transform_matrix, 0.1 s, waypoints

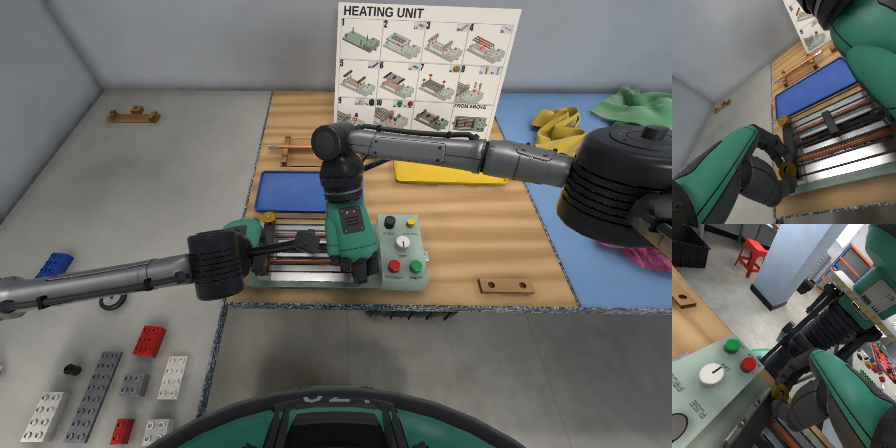R 354 -39 868, -1 1 -100, -97 -24 0, 17, tips 15 30 123, 24 63 125, 6 63 125, -10 43 56, -22 42 51. L 358 136 869, 0 -1 -100, -97 -23 0, 18, tips 16 -30 124, 24 -62 125, 6 -63 125, -10 -43 56, -22 -42 51. Base. Head 0 52. Camera 99 0 1361, 57 0 -82, 0 -100 0
right matrix: 0.238 -0.971 -0.006 0.354 -0.971 -0.238 0.005 -0.039 -0.007 0.004 -1.000 0.868; gripper: 0.017; thumb: 0.015 0.030 0.123; index: 0.024 0.063 0.125; middle: 0.006 0.063 0.125; ring: -0.010 0.043 0.056; little: -0.022 0.042 0.051
left matrix: 0.234 -0.972 0.000 0.358 -0.972 -0.234 -0.014 0.136 0.014 0.003 -1.000 0.869; gripper: 0.018; thumb: 0.016 -0.030 0.124; index: 0.024 -0.062 0.125; middle: 0.006 -0.063 0.125; ring: -0.010 -0.043 0.056; little: -0.022 -0.042 0.051
base: 0.000 0.000 0.000
head: -0.001 0.909

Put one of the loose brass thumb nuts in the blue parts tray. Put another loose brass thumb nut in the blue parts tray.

right matrix: 0.496 -0.868 0.003 0.355 -0.868 -0.496 -0.004 -0.039 0.005 -0.001 -1.000 0.870; gripper: 0.003; thumb: 0.018 0.054 0.114; index: 0.021 0.051 0.121; middle: 0.006 0.051 0.120; little: -0.021 0.041 0.052
left matrix: 0.493 -0.870 0.001 0.358 -0.870 -0.493 0.004 0.137 -0.002 -0.003 -1.000 0.869; gripper: 0.003; thumb: 0.016 -0.052 0.116; index: 0.022 -0.054 0.123; middle: 0.006 -0.052 0.120
head: -0.002 0.901
